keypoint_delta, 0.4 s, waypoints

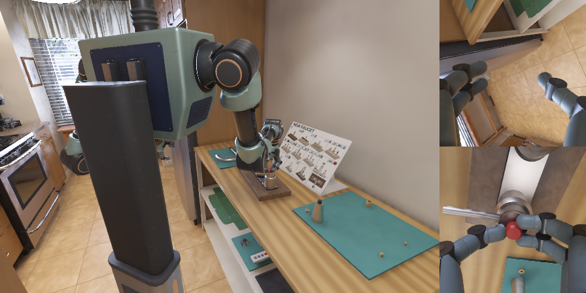R 230 518 939, 0 100 1, 85 0 53, 9, tips 0 -15 129, 12 12 130, -12 10 130. L -314 463 1125, 17 72 68, -22 70 -68, 60, tips 0 39 145, 12 -38 147, -12 -38 146. Base. Camera 1498, -2 37 93, 100 5 0

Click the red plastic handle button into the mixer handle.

R501500500507500504492500495t500503499i500497499m500499500 L500500500t500500500i500500500m500500500 B500500500
